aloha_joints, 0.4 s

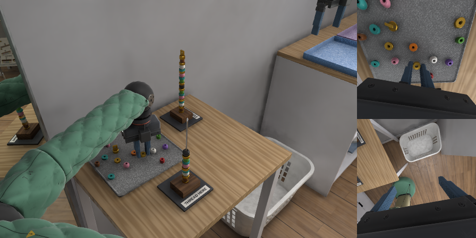R joints -9 122 27 113 -55 90 -146, 595 -441 363, 0 0 -100, 0 -100 0, 110. L joints 96 46 -98 108 93 -85 50, 748 181 41, -1 0 -100, -21 -98 0, 20. Torso joints 484. Base. Camera 106 528 712, 64 -49 -60, -60 -80 1
[1.678, 0.796, -1.707, 1.882, 1.621, -1.491, 0.870, 0.18, -0.162, 2.135, 0.474, 1.970, -0.957, 1.578, -2.554, 1.00, 0.484, 0.000, 0.000, 0.000]

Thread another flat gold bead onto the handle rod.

[1.771, 0.804, -1.672, 1.910, 1.712, -1.566, 0.889, 0.16, -0.162, 2.136, 0.475, 1.968, -0.955, 1.580, -2.555, 1.00, 0.483, 0.000, 0.000, 0.000]
